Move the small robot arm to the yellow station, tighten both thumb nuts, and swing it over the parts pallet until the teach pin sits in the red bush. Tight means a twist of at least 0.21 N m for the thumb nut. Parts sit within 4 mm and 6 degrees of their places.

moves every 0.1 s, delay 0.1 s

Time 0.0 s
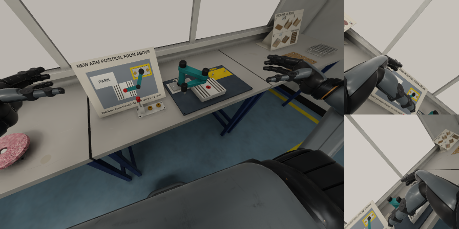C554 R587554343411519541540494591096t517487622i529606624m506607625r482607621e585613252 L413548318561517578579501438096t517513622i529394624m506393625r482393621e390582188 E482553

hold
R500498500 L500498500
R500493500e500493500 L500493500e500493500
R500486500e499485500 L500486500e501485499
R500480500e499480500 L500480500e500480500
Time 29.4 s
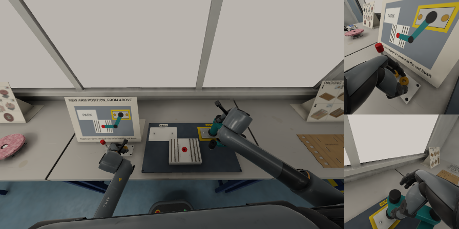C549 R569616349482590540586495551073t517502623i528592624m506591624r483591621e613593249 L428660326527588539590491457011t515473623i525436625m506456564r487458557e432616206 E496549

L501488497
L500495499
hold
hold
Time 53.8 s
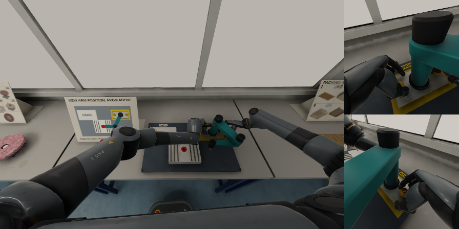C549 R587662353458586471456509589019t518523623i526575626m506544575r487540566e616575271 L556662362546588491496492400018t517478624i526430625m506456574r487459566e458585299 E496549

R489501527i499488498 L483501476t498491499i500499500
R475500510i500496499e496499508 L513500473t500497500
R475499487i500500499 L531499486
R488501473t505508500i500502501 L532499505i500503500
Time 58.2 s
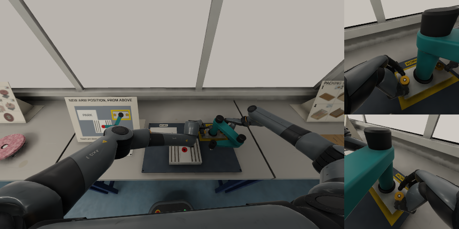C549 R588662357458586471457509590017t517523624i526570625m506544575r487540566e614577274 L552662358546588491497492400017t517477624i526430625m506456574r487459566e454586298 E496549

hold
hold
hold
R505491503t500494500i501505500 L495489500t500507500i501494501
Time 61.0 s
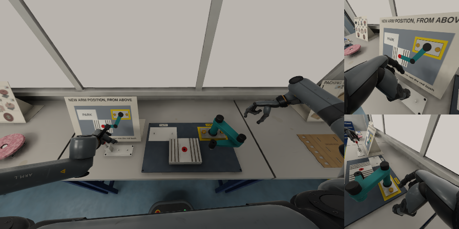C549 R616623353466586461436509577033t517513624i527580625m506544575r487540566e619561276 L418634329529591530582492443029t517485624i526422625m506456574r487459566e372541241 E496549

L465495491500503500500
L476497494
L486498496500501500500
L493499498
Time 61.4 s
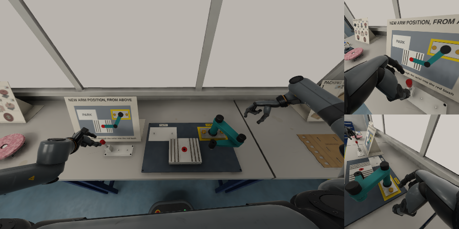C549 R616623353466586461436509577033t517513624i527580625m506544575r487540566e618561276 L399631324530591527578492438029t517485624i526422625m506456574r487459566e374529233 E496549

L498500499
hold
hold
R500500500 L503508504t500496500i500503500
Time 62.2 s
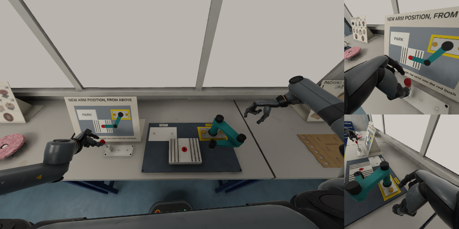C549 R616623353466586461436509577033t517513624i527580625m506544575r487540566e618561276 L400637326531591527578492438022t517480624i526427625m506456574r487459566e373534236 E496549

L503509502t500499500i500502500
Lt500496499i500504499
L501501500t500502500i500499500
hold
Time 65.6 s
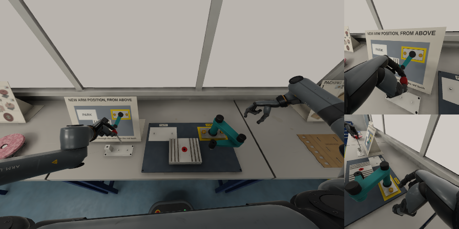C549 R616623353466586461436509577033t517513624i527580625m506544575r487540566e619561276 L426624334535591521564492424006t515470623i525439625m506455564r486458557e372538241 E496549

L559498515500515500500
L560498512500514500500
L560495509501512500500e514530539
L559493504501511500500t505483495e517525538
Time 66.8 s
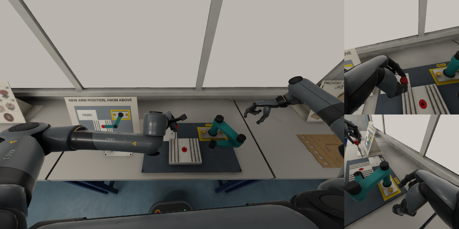C549 R616624353466586461436509577033t517513624i527580625m506544575r487540566e618561276 L507615334540591502523492403007t516470623i525439625m506455564r486458557e401571291 E496549

L558488490501505500500e550503526
L554488490501503499500e550501521
L548489491500502499500e546499516
L541489492
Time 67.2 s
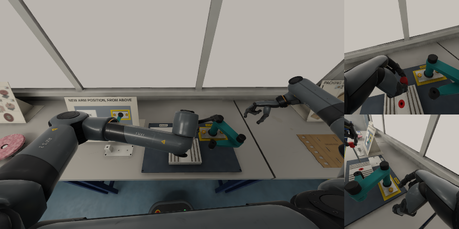C549 R615624353466586461436509577033t517513624i527580625m506544575r487540566e618561276 L531610330541591500518492402007t516470623i525439625m506455564r486458557e422572302 E496549

L535490492
L531491493
L529492493
L524493494e525493503
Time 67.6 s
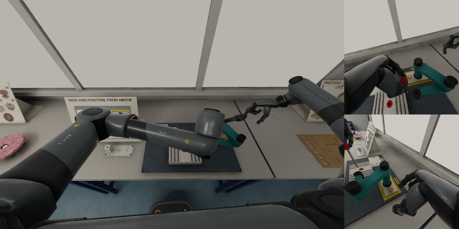C549 R616624353466586461436509577033t517513624i527580625m506544575r487540566e618561276 L546606327541591500517492402007t516470623i525439625m506455564r486458557e439571306 E496549

L516495496e517494502
L509497498
L503499499
hold
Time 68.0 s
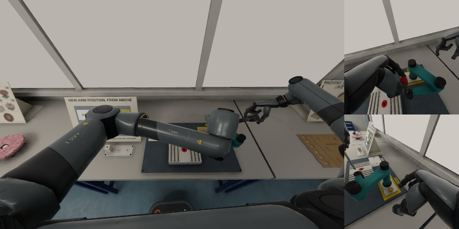C549 R615624353466586461436509577033t517513624i527580625m506544575r487540566e618561276 L554604325541591500517492402007t516470623i525439625m506455564r486458557e447570307 E496549

hold
hold
hold
L501507500
L502513501
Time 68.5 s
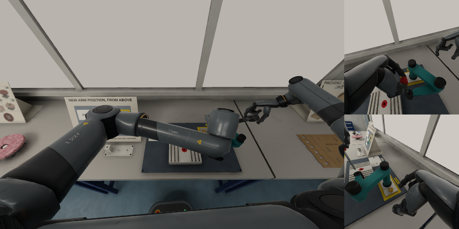C549 R616624353466586461436509577033t517513624i527580625m506544575r487540566e618561276 L554604325541591500517492402007t516470623i525439625m506455564r486458557e448570307 E496549

L501513501t505483495
L500510500
L500508499
L500507499
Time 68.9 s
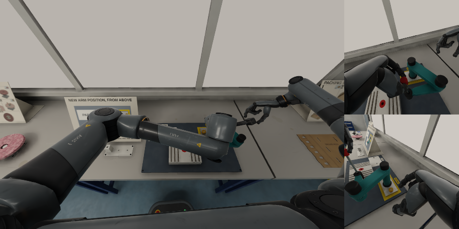C549 R616624353466586461436509577033t517513624i527580625m506544575r487540566e618561276 L554609326541591500517492402007t517470623i525439625m506455564r486458557e448572306 E496549

hold
hold
hold
L500506500
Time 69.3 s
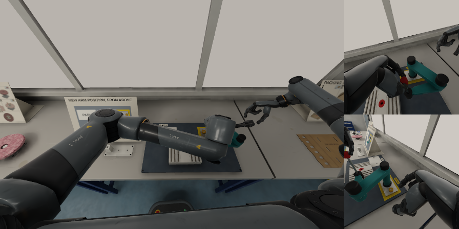C549 R616624353466586461436509577033t517513624i527580625m506544575r487540566e618561276 L554611326541591500517492402007t517471623i525439625m506455564r486458557e448573306 E496549

L500514500
L499522500e499505498
L498526500
L493527500
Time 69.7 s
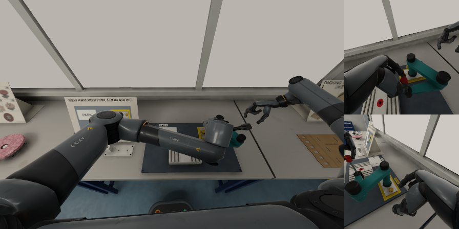C549 R616624353466586461436509577033t517513624i527580625m506544575r487540566e618561276 L554617326541591500517492402007t517471623i525439625m506455564r486458557e448574305 E496549

L486524499
L474514500
L465505500e467499498
L461501500e463495498
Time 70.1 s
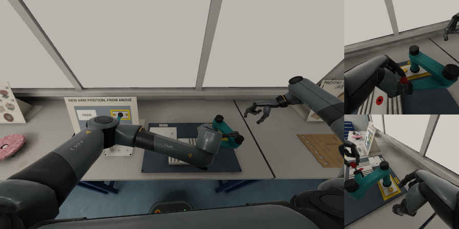C549 R615624353466586461436509577033t517513624i527580625m506544575r487540566e618561276 L550627326541591500517492402007t518471623i525439625m506455564r486458557e441578303 E496549

L460501499e463495495
L461501499e463495493
L463501500
L466500500
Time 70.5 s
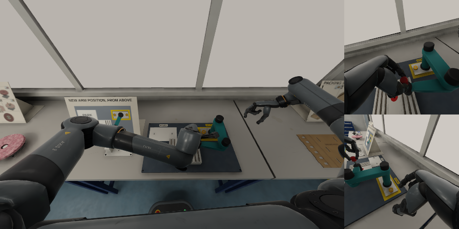C549 R616624353466586461436509577033t517513624i527580625m506544575r487540566e618561276 L531627326541591500517493402007t518471623i525439625m506455564r486458557e425576301 E496549

L470500500
L479500500
L487500500
L494500500
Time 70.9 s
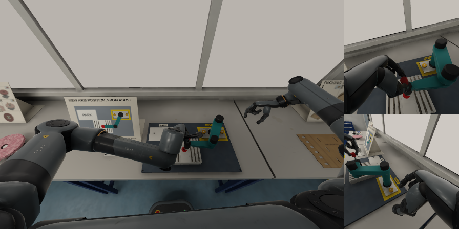C549 R616624353466586461436509577033t517513624i527580625m506544575r487540566e618561276 L518627326541591500517493402007t518471623i525439625m506455564r486458557e412575297 E496549

L498500500
hold
Lt502483495
hold
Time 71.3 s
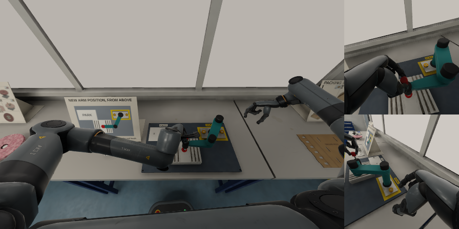C549 R615624353466586461436509577033t517513624i527580625m506544575r487540566e618561276 L517627326541591500517493402007t518471623i525439625m506455564r486458557e410575296 E496549

hold
L499504499e500498501
L498508499
L498509500
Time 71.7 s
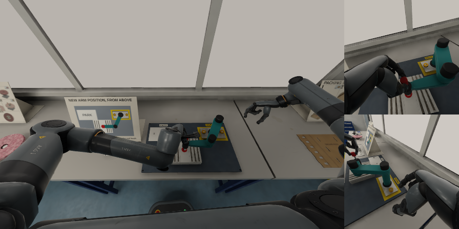C549 R616624353466586461436509577033t517513624i527580625m506544575r487540566e618561276 L517628326541591500517493402007t517471623i525439625m506455564r486458557e411574296 E496549

L498509499
L499509499
L500508500
L500507500
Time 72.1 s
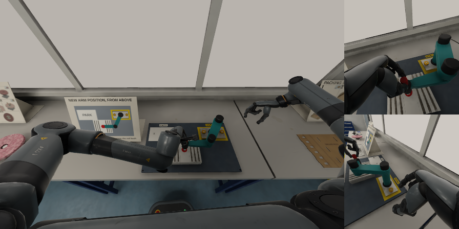C549 R616624353466586461436509577033t517513624i527580625m506544575r487540566e618561276 L516632325541591500517493402007t517471623i525439625m506455564r486458557e411576295 E496549

L500505500
hold
L499501499
hold
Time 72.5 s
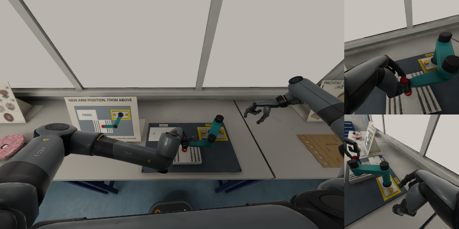C549 R616624353466586461436509577033t517513624i527580625m506544575r487540566e618561276 L516634326541591500517493402007t517471623i525439625m506455564r486458557e411577295 E496549

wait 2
Lt501491498i499509497
Lt499500500i500501500
Lt500501500i500499500
Lt500501500i500498500
Lt500502500i500498500
Lt500503500i500498500
Lt501509500i501490500m500501504r500501504
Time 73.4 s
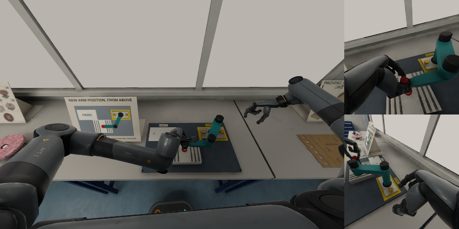C549 R616624353466586461436509577033t517513624i527580625m506544575r487540566e618561276 L516635325541591500517493402010t516473623i525437625m506455564r486458557e411577295 E496549

Lt500513500i501486500m500501507r500501505
Lt500513500i501485500m500502508r500501505
Lt500508500m500500506r500501505
Lm500500504r500501505
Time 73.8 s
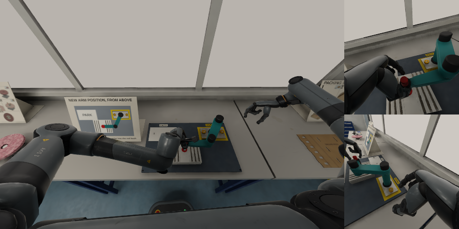C549 R616624353466586461436509577033t517513624i527580625m506544575r487540566e618561276 L516635325541591500517493402027t516484623i526424625m506457570r487459561e411577295 E496549

Lm500499503
hold
Lr500500501
L497494500
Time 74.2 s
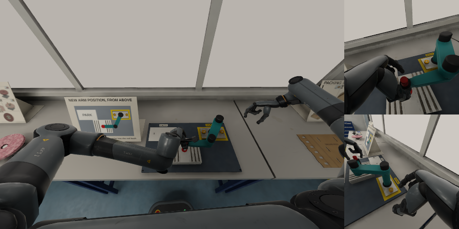C549 R616624353466586461436509577033t517513624i527580625m506544575r487540566e618561276 L516635325541591500517493402033t517488623i527420625m506456574r487460566e411577295 E496549

L492483501
L486472506e485479500
L479463514e480470499
L478464517
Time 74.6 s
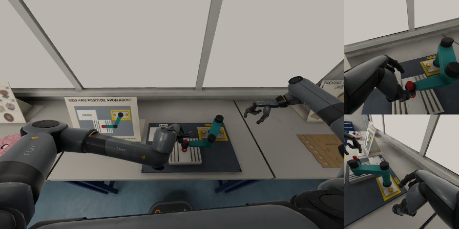C549 R616624353466586461436509577033t517513624i527580625m506544575r487540566e618561276 L512626327541591500517493402034t517488623i527420625m506456575r487460567e407573295 E496549

L483473515
L490484510
L496494504
hold
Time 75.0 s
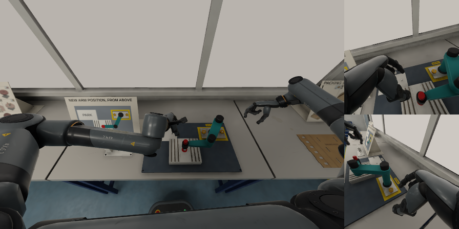C549 R616624353466586461436509577033t517513624i527580625m506544575r487540566e618561276 L505616333541591500517493402034t517488623i527420625m506456575r487460567e400564293 E496549

hold
hold
hold
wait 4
L500499500
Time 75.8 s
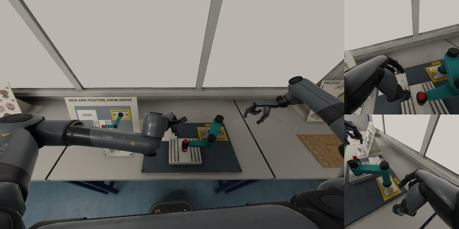C549 R616624353466586461436509577033t517513624i527580625m506544575r487540566e618561276 L505615333541591500517493402034t517488623i527420625m506456575r487460567e400563293 E496549

hold
hold
hold
hold
hold
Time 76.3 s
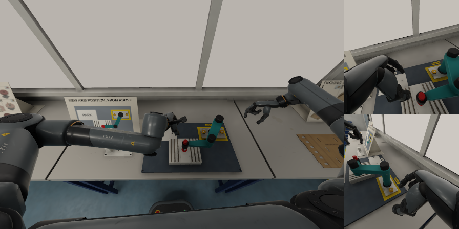C549 R616624353466586461436509577033t517513624i527580625m506544575r487540566e618561276 L505615333541591500517493402034t517488623i527420625m506456575r487460567e400563293 E496549

hold
hold
hold
hold
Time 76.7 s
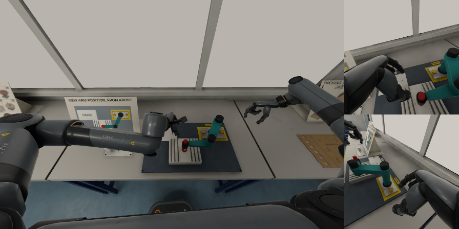C549 R616624353466586461436509577033t517513624i527580625m506544575r487540566e618561276 L505615333541591500517493402034t517488623i527420625m506456575r487460567e400563293 E496549

done
